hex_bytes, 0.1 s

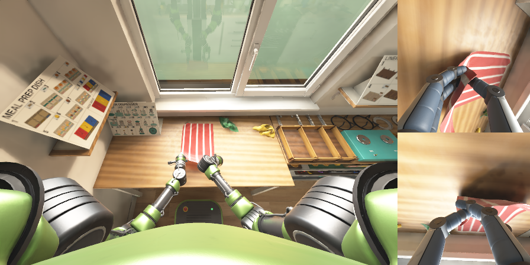R 110 911 330, 1 93 37, -99 6 -14, 0, tips 0 11 138, 12 -6 143, -12 17 144. L -116 914 350, -3 87 49, -6 -50 87, 0, tips 0 5 145, 12 -3 147, -12 -4 147. Base. Head 0 58. Camera 1808, 0 85 53, 100 0 0

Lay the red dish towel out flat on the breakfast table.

8A581C84980D800828FFF80080080080080080080080080080E75882A800800800FFF800800800800800800800800800800800800800800
